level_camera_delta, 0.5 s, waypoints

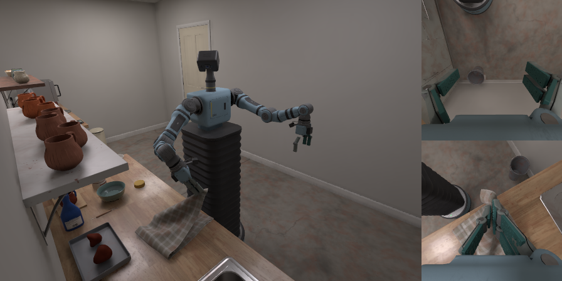R -82 586 836, 49 87 11, 20 0 -98, 2. L 503 566 1187, 0 100 0, 75 0 67, 120. Camera 1678, -2 39 92, 100 4 0

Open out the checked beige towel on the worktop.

R506474501501500492503 L503497497487493503496
